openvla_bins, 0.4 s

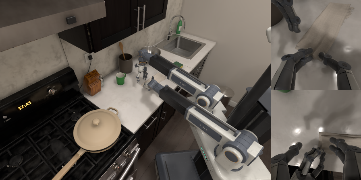R 56 -92 1361, -2 86 51, 64 -38 67, 73, tips 0 -46 146, 12 45 147, -12 44 147. L 122 -25 1365, -3 7 100, 94 33 1, 14, tips 0 16 144, 12 -16 145, -12 -16 146. Camera 952, 2 -72 -69

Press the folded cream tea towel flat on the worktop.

128 128 128 128 128 128 149 128 128 128 128 128 128 128 128 128 127 129 130 126 131 124 33 128 138 133 128 121 131 128 121 131
